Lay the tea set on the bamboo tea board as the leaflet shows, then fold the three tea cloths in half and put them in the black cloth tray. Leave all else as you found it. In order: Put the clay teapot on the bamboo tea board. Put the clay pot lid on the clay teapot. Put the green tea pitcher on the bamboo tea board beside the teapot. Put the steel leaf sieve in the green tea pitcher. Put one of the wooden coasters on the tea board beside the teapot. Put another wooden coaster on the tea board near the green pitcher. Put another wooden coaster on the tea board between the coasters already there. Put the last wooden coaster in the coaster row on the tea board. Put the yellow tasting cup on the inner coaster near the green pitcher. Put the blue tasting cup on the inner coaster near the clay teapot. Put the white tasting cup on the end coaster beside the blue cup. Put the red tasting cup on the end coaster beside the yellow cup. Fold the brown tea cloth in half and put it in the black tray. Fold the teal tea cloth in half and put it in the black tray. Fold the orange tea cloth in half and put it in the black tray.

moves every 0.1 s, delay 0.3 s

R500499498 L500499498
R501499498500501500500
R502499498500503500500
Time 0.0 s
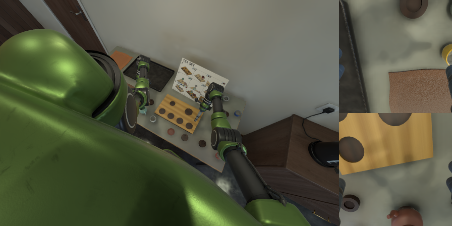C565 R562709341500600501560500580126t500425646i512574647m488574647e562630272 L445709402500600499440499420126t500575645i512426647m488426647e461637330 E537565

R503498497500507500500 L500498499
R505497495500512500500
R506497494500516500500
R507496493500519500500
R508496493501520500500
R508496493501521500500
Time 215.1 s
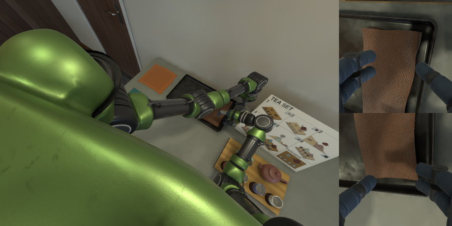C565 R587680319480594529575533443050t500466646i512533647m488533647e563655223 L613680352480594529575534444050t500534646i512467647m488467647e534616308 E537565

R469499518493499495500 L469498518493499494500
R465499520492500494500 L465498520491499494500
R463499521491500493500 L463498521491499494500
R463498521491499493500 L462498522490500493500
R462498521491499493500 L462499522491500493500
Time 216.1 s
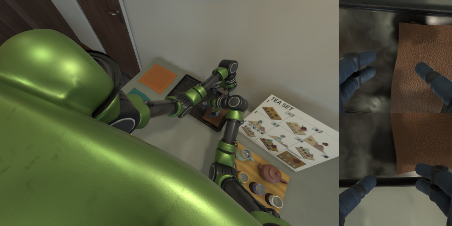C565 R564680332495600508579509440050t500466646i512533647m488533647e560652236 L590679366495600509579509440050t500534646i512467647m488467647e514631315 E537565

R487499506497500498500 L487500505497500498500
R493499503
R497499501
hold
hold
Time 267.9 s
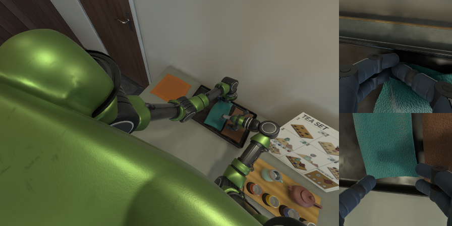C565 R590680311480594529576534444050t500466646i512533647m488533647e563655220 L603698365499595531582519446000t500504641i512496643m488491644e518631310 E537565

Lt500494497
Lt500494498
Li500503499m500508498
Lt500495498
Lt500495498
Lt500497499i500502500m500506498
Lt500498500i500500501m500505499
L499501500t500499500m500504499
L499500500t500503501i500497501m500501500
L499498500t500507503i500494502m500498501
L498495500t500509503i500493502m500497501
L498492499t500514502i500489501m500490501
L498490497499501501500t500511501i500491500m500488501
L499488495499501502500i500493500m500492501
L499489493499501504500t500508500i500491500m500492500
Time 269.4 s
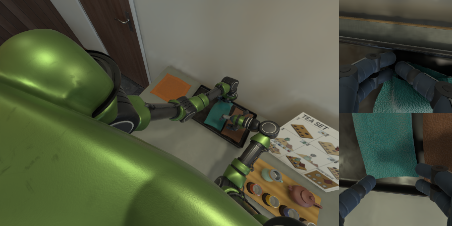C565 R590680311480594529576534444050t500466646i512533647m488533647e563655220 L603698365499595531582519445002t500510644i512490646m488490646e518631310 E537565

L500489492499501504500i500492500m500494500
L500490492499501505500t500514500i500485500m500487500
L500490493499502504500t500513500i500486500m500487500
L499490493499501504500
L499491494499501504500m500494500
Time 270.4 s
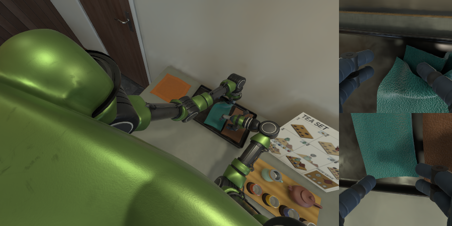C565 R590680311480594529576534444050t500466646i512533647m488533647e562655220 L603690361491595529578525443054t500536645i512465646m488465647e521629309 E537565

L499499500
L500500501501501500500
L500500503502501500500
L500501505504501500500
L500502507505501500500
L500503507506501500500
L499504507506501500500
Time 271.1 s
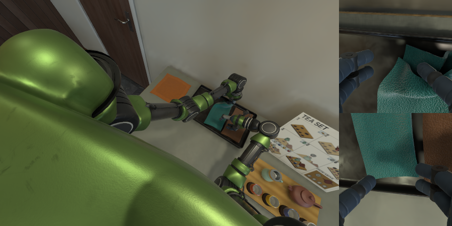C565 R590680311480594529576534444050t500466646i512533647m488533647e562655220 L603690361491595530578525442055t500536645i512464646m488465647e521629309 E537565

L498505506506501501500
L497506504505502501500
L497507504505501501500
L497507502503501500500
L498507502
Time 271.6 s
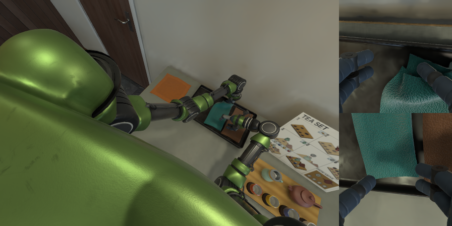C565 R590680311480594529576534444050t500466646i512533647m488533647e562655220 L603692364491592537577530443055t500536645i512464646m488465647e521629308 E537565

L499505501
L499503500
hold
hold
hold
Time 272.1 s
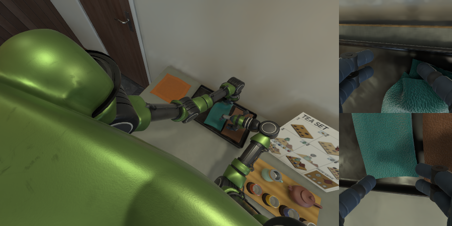C565 R590680311480594529576534444050t500466646i512533647m488533647e562655220 L603695365491591541576533444055t500536645i512464646m488465647e521630308 E537565

Lt500501501
hold
L499501500t500502501
L498501500
L496501502
L494501503
L493500504t500502500
L493500504
L492501504
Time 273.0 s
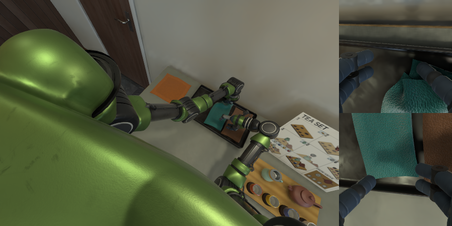C565 R590680311480594529576534444050t500466646i512533647m488533647e563655220 L603695366491591541576533444055t500537646i512464646m488465647e521630308 E537565

L492501504
L492501504
L492501504t500498500
L492501504t500497499
L492501505t500496499
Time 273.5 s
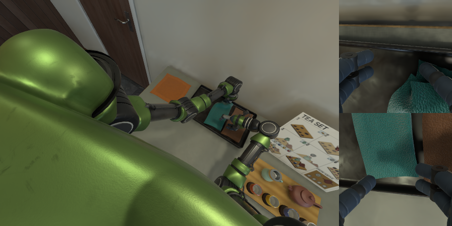C565 R590680311480594529576534444050t500466646i512533647m488533647e562655220 L600695367492591541576533443058t500540646i512464646m488465647e519631308 E537565

L492501505
L492501505t500497500
L493500504
L493500503
L493500503
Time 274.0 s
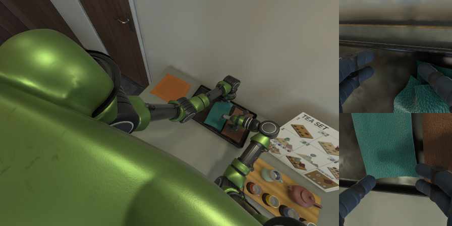C565 R590680311480594529576534444050t500466646i512533647m488533647e562655220 L598695369491591541576533444056t500537645i512464646m488465647e518632309 E537565

L494501503
hold
Lt500498501
hold
hold
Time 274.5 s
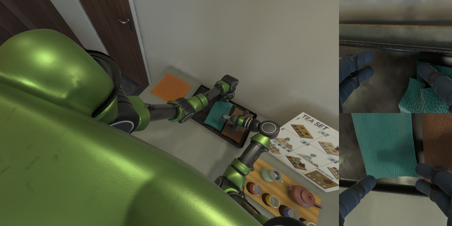C565 R590680311480594529576534444050t500466646i512533647m488533647e562655220 L596696370491591541576533443055t500537645i512464646m488465647e516633309 E537565

L498500501
L498498501501500501500
L499496501502500501500t500499500
L500493501
L503492499
L506492498502500500500
L508492496t500501500
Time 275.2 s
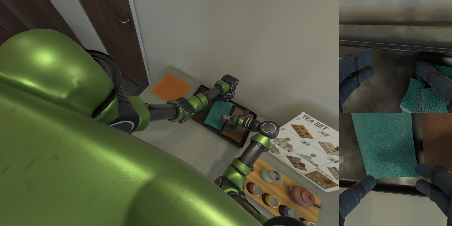C565 R590680311480594529576534444050t500466646i512533647m488533647e562655220 L596695371491590542575534444054t500536646i512464646m488465647e516633309 E537565

L509493496502500499500
L509492495
L508493495501501498500
L508492496501501498500
L508492497501501497500
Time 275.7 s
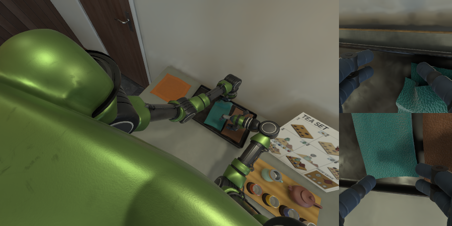C565 R590680311480594529576534444050t500466646i512533647m488533647e562655220 L599692370491590544576535444054t500536646i512464646m488465647e518632309 E537565

L507491497
L506491498
L504490499500500498500
L502489500
L500489500
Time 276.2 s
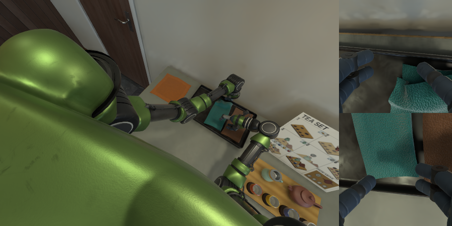C565 R590680311480594529576534444050t500466646i512533647m488533647e562655220 L602689369494589545576533444055t500536646i512464646m488465647e519631308 E537565

L500489500500500499500
L500491499
L500493499
hold
hold
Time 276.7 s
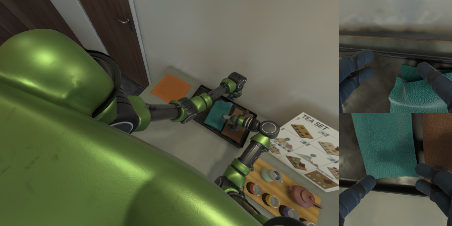C565 R590680311480594529576534444050t500466646i512533647m488533647e562655220 L603685369496589545577532444055t500536646i512464646m488465647e519631308 E537565

L499499500
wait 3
L499499499499500499500
L498500498498499499500
L497501496496498499500
L496501494494496499500t500497500i500503500m500503500
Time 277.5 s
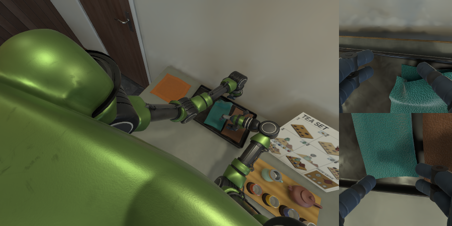C565 R590680311480594529576534444050t500466646i512533647m488533647e562655220 L604684369496589545577532444055t500536646i512464646m488465647e519631308 E537565

L496501491492495498500t500495499
L496501490491494497500t500498500
L495502489491494497500t500494498i500505499m500505499
L495502489491494497500t500498500i500504500m500504500
L496502489491495497500t500496500i500503500
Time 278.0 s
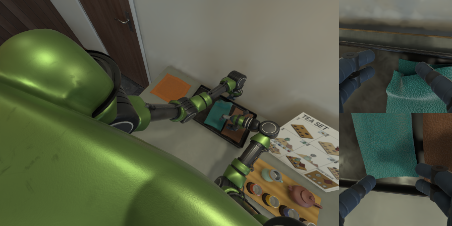C565 R590680311480594529576534444050t500466646i512533647m488533647e562655220 L603685366496592538580526445050t500534646i512466646m488466647e519631308 E537565

L496503489491495497500t500500501
L496503489490495497500
L496504489490495497500t500498500i500503500m500503500
L496503490491495496500t500496499m500503499
L495504491491495496500t500497500m500502500
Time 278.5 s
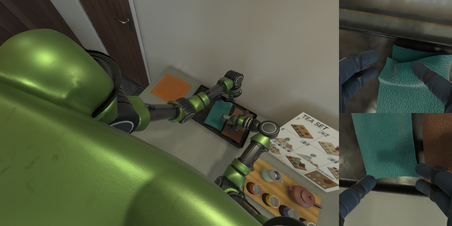C565 R590680311480594529576534444050t500466646i512533647m488533647e562655220 L602686362497597525585516449042t500530645i512470646m488471647e517633309 E537565

L496504492493496497500t500494498i500504499m500505499
L497505494494497498500t500501500i500500501m500499500
L499508495496498499500t500501500m500500501
L500509497i500499501m500499501
L502510499t500501501
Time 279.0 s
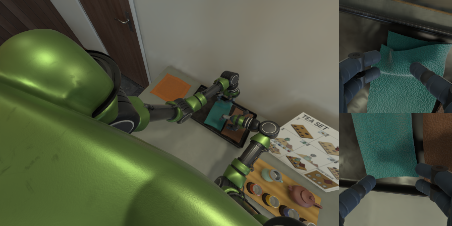C565 R590680311480594529576534444050t500466646i512533647m488533647e563655220 L600688358501599513589505454034t500526645i512474646m488474646e514634309 E537565

L503510500500500499500t500502501i500499500m500498500
L505509500
L505509500t500504500i500496500m500496500
L506507501
L506507500m500497500
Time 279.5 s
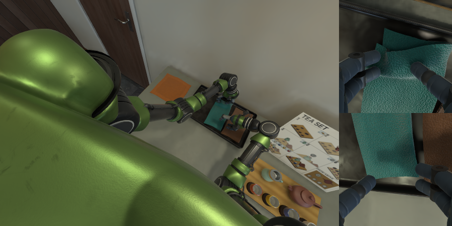C565 R590680311480594529576534444050t500466646i512533647m488533647e562655220 L601692357501600510589503455038t500528646i512473647m488473647e514634309 E537565

L507505500t500503500i500497500m500497500
L507504499
L506502500500500499500
hold
L501501500
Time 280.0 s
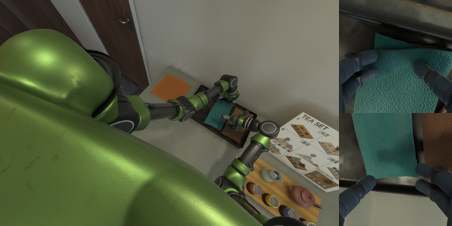C565 R590680311480594529576534444050t500466646i512533647m488533647e562655220 L604695357502600510589503455047t500533646i512468647m488469647e517632310 E537565

hold
hold
Lt500501500
hold
hold
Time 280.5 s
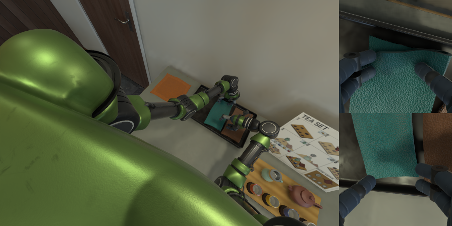C565 R590680311480594529576534444050t500466646i512533647m488533647e562655220 L606696358502599510589502455049t500534646i512467647m488467647e518630311 E537565

Lt500501500m500499500
hold
Lt500501500
L500499500m500499500
Lm500499499
Lt500501500
Lm500500499
hold
Lm500501501
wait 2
Lt500503500i500497500m500498500
L501500499
L502500499500500499500t500503500m500497500
L503500499501500498500t500505500i500497500m500496500
L503500499
L504500498501501499500t500507500i500496500m500496500
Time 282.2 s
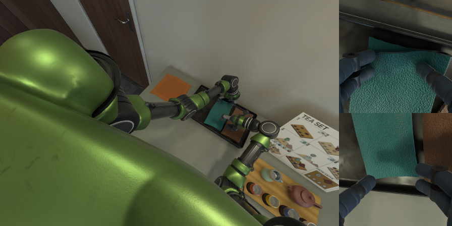C565 R590680311480594529576534444050t500466646i512533647m488533647e562655220 L606696358502599510589502455053t500536645i512466647m488466647e518630311 E537565

L504499498501501499500m500496500
L503499498501502499500
L502499499501501499500
Lt500502500
L499497500t500495500i500504500m500504500
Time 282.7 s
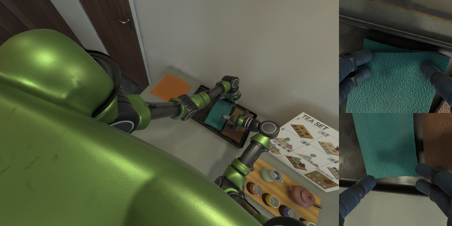C565 R590680311480594529576534444050t500466646i512533647m488533647e563655220 L608696357504599511589501454063t500542645i512462647m488461647e519629311 E537565

L498493500t500489499i500508499m500508499
L497489500t500484498i500512498m500512499
L497486499500501499500t500488498
L495483499500503499500t500507501i500494501m500495501
L494483499500504500500i500490501
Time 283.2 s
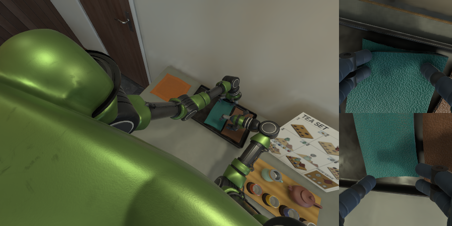C565 R590680311480594529576534444050t500466646i512533647m488533647e562655220 L608696357505599512589501454059t500539645i512464647m488462647e519629311 E537565

L493483499500504500500
L494484499500503500500m500496500
L495485500500503500500
L496488500
L497491500499502500500
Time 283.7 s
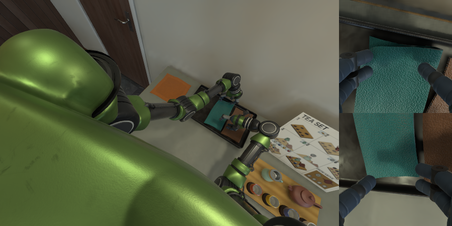C565 R590680311480594529576534444050t500466646i512533647m488533647e562655220 L607689357506599512587501450059t500539646i512463647m488463647e517631310 E537565

L498494499
L499497499500501500500
L499498499
hold
hold
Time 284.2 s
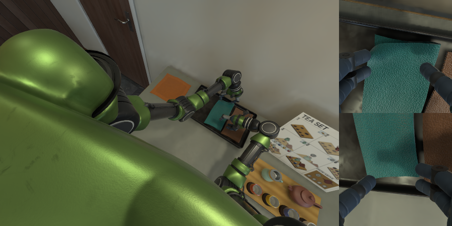C565 R590680311480594529576534444050t500466646i512533647m488533647e562655220 L606685357506599511585500448062t500540646i512461646m488461647e516632311 E537565

L500500499
L501500499502501501500
L503500499504501502500
L505501499506502504500
L506502500508503505500
L507503500510504506500
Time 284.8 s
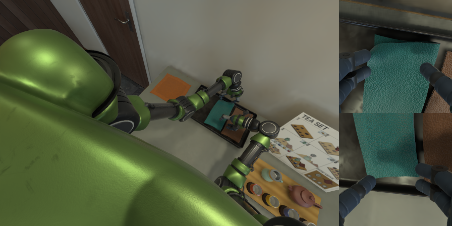C565 R590680311480594529576534444050t500466646i512533647m488533647e562655220 L606685357506599511585501447062t500540646i512461646m488461647e517632310 E537565

L508503500512505506500
L509503500512505506500
L509504500512505506500
L508505499511504505500
L506506499508503503500
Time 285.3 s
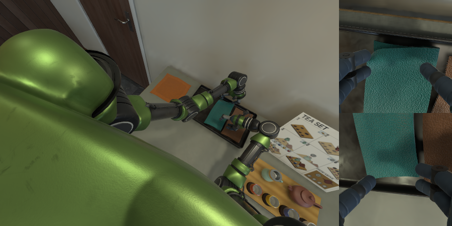C565 R590680311480594529576534444050t500466646i512533647m488533647e562655220 L609686358500597523582513444062t500540646i512461646m488461647e521629309 E537565

L504507498
L503507498502501501500
L504507497
L504507496
L505506496
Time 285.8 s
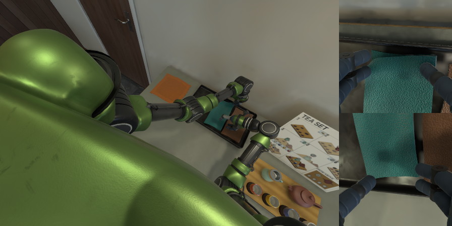C565 R590680311480594529576534444050t500466646i512533647m488533647e562655220 L612689358495593536578526443062t500540646i512461646m488461647e525626307 E537565

L504506495
L504506495
L504505495
L503504496
L503502497
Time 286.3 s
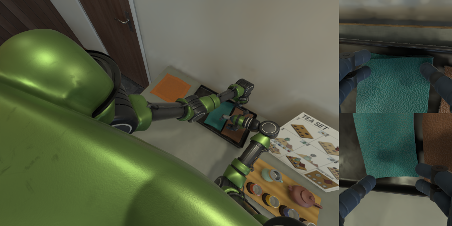C565 R590680311480594529576534444050t500466646i512533647m488533647e562655220 L614692357495593537577527442062t500540646i512461646m488461647e528624307 E537565

hold
L500498498
L500496499
L499491499
L498487499
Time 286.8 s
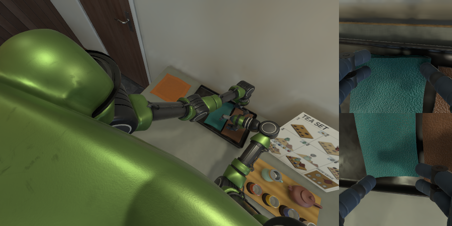C565 R590680311480594529576534444050t500466646i512533647m488533647e562655220 L616694355495593537577527442062t500540646i512461646m488461647e529622307 E537565

L495484500
L492483501
L489481501
L488481501
L488482502
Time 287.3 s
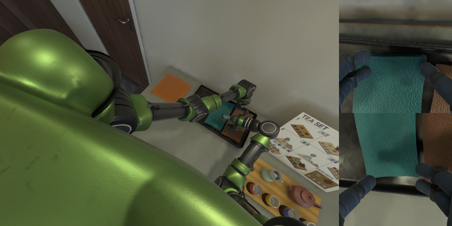C565 R590680311480594529576534444050t500466646i512533647m488533647e562655220 L616691355495593536577527442062t500540646i512461646m488461647e528623306 E537565

L489484502
L491489501
L494492501
hold
hold
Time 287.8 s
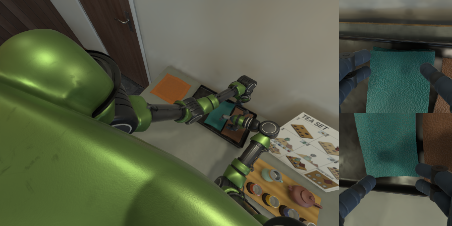C565 R590680311480594529576534444050t500466646i512533647m488533647e562655220 L612683356495593536577527442062t500540646i512461646m488461647e525628305 E537565

L499499499
hold
L499499499
hold
B500504500
B499515500
B498530500
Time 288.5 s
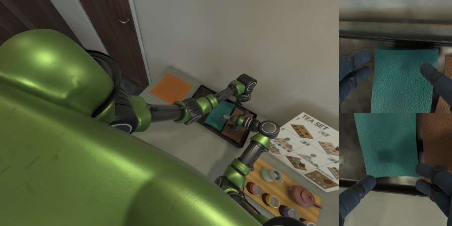C565 R590680311480594529576534444050t500466646i512533647m488533647e562655220 L611682356495593536577527442062t500540646i512461646m488461647e524628305 E537565

B497544500
B497554501
B497559501
B497558501
B497552500
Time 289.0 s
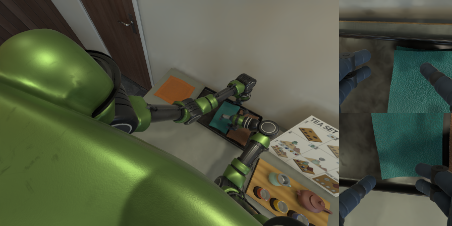C565 R589680312479593529575534444050t500466646i512533647m488533647e560655221 L609682357494593537577528442062t500540646i512461646m488461647e521629307 E537565

B497541500
B498527500
B499512501
hold
hold
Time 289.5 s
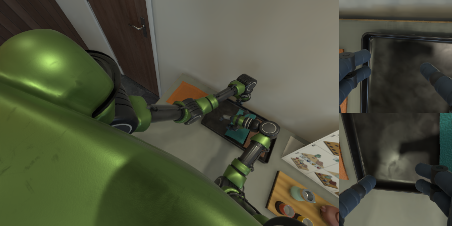C565 R591680310480594529576533444050t500466646i512533647m488533647e565655218 L612682355495593536577526442062t500540646i512461646m488461647e527628303 E537565

hold
hold
hold
hold
hold
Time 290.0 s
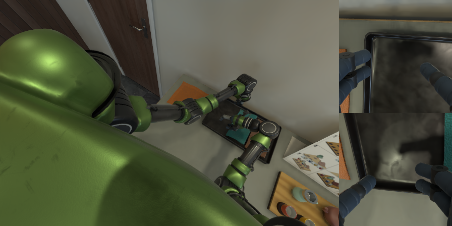C565 R590680311480593529575534444050t500466646i512533647m488533647e561655220 L610682356495593537577527442062t500540646i512461646m488461647e523628306 E537565

hold
R497499501 L497499500t500496500i500504500m500504500
R492499504499500499500 L494498502499500499500t500495500i500505500m500505500
R484499508498500498500 L489498505497499499500t500495500m500505500
R476499512497500497500 L484497508495499498500i500502500m500502500
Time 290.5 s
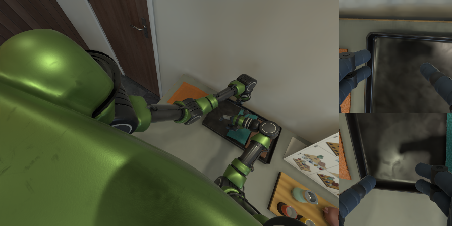C565 R590680311480594529576534444050t500466646i512533647m488533647e562655220 L611682356495593536577527442062t500540646i512461646m488461647e524628305 E537565

R470499516497500496500 L479496512492499497500t500492498i500506499m500506499
R465498518496500496500 L473496516491499497500t500497500i500502500m500503500
R463498519496500496500 L469497518489499496500t500499500m500501500
R462498520496500496500 L466497519488499496500t500503501
R462498520496500496500 L465496519488499496500
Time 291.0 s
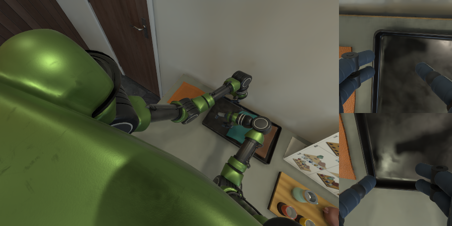C565 R584680314483595526576530443050t500466646i512533647m488533647e561655221 L606681358496595532578523442051t500534645i512466646m488466647e520630307 E537565

R462498520496500496500 L465495520488499496500
R462498519496499496500 L465496520488499496500
R462499519496499496500 L464497520489499497500
R462499520496500496500 L464499520491500497500
R461499520496500497500 L465500521493500498500
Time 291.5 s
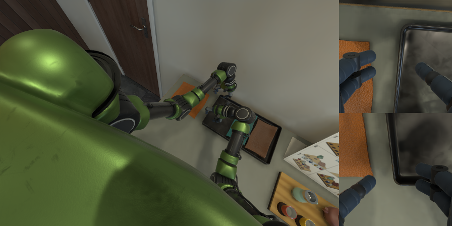C565 R567679323489598519578520441050t500466646i512533647m488533647e559655224 L592680366502599514580507440049t500534646i512467646m488467647e512634313 E537565

R462500521496500498500 L465501521494500499500
R462501521496500498500 L465501521495500500500
R463502522496500499500 L465501520495500500500
R464502522495499499500 L466501519496500500500
R464502522496499500500 L466503520496500500500
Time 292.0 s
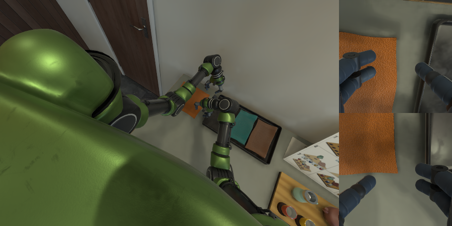C565 R552680332494599513579513441050t500466646i512533647m488533647e557653232 L578680375506600502580497440049t500534646i512467646m488467647e505635319 E537565

R464502521496500500500 L467504520
R464504521497500499500 L469506520
R466506521498500499500 L472506519
R468507520499500499500 L476506516500500501500
R473507518499500499500 L481505513
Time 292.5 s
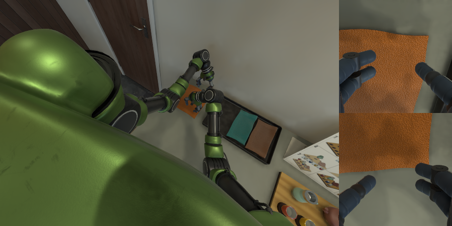C565 R537681341495600506580508440050t500466646i512533647m488533647e553650242 L564681383506600497580493441049t500534646i512467646m488467647e499634324 E537565

R480505513 L487504508
R487503509 L492502505501500501500
hold
hold
hold
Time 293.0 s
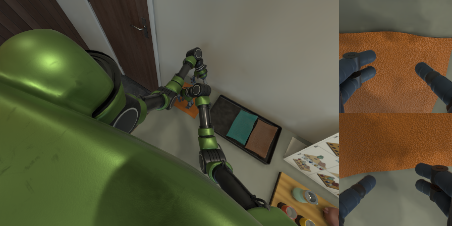C565 R525684349497600503580504440050t500466646i512533647m488533647e549646251 L555684390506600496580493441049t500534646i512467646m488467647e496634327 E537565

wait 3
R501500498 L500499498
hold
hold
R501499498
hold
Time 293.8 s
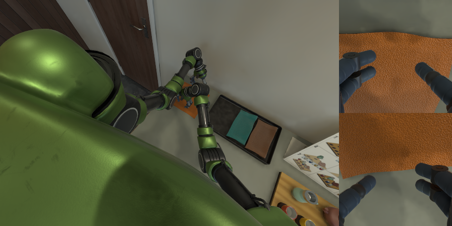C565 R524684350497600504580505440050t500466646i512533647m488533647e548645252 L554684390505600497580494441049t500534646i512467646m488467647e495634327 E537565

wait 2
R500500499 L501500498
R500502499 L501501498
R501506500500500499500 L501505499501500501500
R501509500499500499500 L501509499
R501513500499499498500 L501512499501500501500
R500515500499499498500 L501514499502500502500
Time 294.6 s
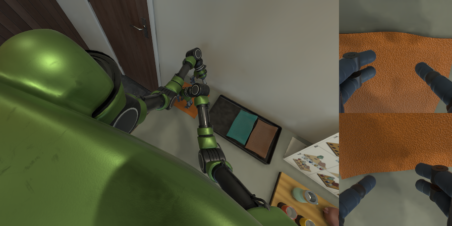C565 R525685349497600504580505440050t500466646i512533647m488533647e549645252 L555684390505600497580494441049t500534646i512467646m488467647e495634327 E537565

R500516499499499498500 L501516500
R500516500499500498500 L501517500502499502500
R500516499499500498500 L500517500502499502500
R500517500499500498500 L500516499502499502500
R500515500499499498500 L499515499
